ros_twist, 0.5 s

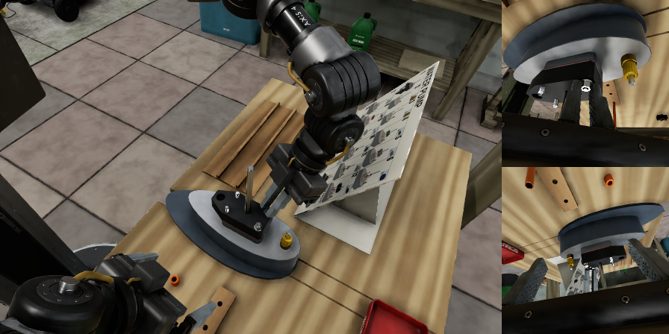R 469 -8 992, 17 56 -81, -96 29 0, 110. L 552 201 945, -32 -34 -89, 74 -67 0, 12. Base. Camera 602 -128 1468, -18 61 -77, 94 34 5

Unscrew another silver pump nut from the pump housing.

right_twist: {linear: {x: 0.000, y: 0.000, z: 0.000}, angular: {x: 0.00, y: 0.00, z: 0.00}}
right_gripper: {position: 0.110}
left_twist: {linear: {x: 0.000, y: 0.000, z: 0.000}, angular: {x: -0.01, y: -0.01, z: 0.75}}
left_gripper: {position: 0.000}
cmd_vel: {linear: {x: 0.000, y: 0.000}, angular: {z: 0.000}}
